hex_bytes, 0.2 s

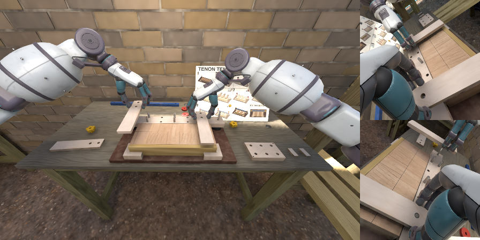R 101 321 464, 0 100 -4, -100 0 2, 44, tips 21 25 153, 30 89 154, 6 90 154. L -195 266 473, 0 100 0, -100 0 0, 45, tips 21 -24 153, 30 -89 155, 6 -89 155. Camera 424, 0 60 80, 100 0 0

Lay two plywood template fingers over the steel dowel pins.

7F37FD842800800800C03800800800800800800800800800800800800800800800C0F800800800800800800800800800
